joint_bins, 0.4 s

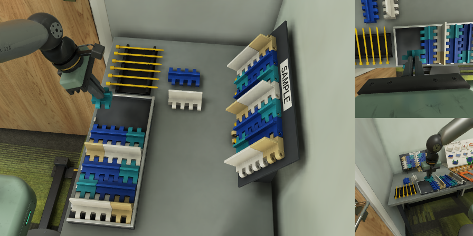R joints -39 12 27 109 -29 54 79, 314 397 964, 35 3 -94, 5 -100 -1, 5. Torso joints 400. Base. Camera 569 -123 1695, -5 53 -84, 99 10 0

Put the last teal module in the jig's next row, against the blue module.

117 140 122 152 106 103 166 0 128 128 128 128
